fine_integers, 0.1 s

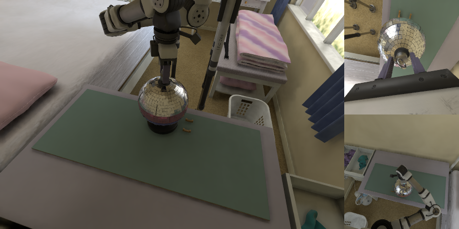R 629 -23 272, 0 -1 -100, 90 44 0, 45. Base. Camera 1069 97 604, -64 -12 -76, -26 96 7
62947,-2345,27219,16624,26570,-57,4459,0,0,0

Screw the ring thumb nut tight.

62949,-2362,27221,12995,28514,-40,4458,2,-10,1
